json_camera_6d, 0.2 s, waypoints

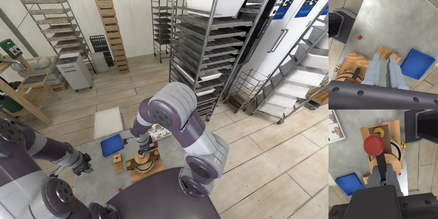R -109 235 639, 0 69 73, 37 68 -64, 15. L -410 322 597, 0 68 73, -68 -54 50, 18. Base. Camera 937, 0 -68 -73
{"right": {"position": [-0.109, 0.235, 0.639], "rotation": [0.930, -0.267, 0.254, 0.369, 0.677, -0.637], "gripper": 0.015}, "left": {"position": [-0.410, 0.322, 0.597], "rotation": [-0.734, 0.495, -0.464, -0.679, -0.536, 0.502], "gripper": 0.018}, "base": [0.000, 0.000, 0.000]}

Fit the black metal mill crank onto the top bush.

{"right": {"position": [-0.108, 0.236, 0.642], "rotation": [0.930, -0.268, 0.253, 0.369, 0.677, -0.637], "gripper": 0.000}, "left": {"position": [-0.410, 0.322, 0.597], "rotation": [-0.734, 0.495, -0.464, -0.679, -0.536, 0.502], "gripper": 0.018}, "base": [0.000, 0.000, 0.000]}
